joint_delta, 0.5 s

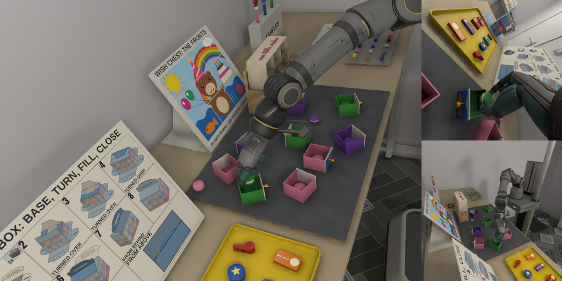R joints -16 62 34 59 -29 28 -32, 577 381 73, 26 -9 -96, 33 94 0, 15, tips 13 20 105, 13 58 105, 5 37 54. Torso joints 530. Base. Camera 311 948 677, 41 -68 -61, -91 -38 -19

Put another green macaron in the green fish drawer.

R501511495506497483500486t500508498i501493498m500500500
